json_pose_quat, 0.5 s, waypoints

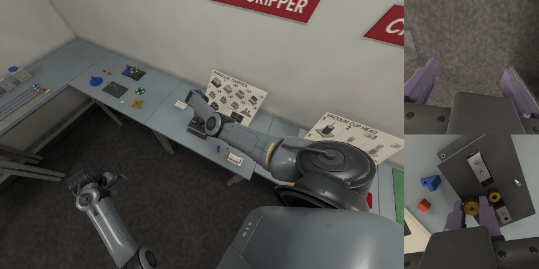R 549 -467 962, 0 0 -100, 15 99 0, 23. L 587 173 1056, 0 0 -100, 0 -100 0, 94. Base. Camera 200 -49 1790, 29 -35 -89, -77 -64 0
{"right": {"position": [0.549, -0.467, 0.962], "rotation": [0.001, 0.073, 0.997, 0.001], "gripper": 0.023}, "left": {"position": [0.587, 0.173, 1.056], "rotation": [0.000, 1.000, 0.000, 0.000], "gripper": 0.094}, "base": [0.000, 0.000, 0.000]}

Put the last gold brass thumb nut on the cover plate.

{"right": {"position": [0.550, -0.467, 0.962], "rotation": [0.001, 0.039, 0.999, 0.001], "gripper": 0.038}, "left": {"position": [0.587, 0.173, 1.057]}}
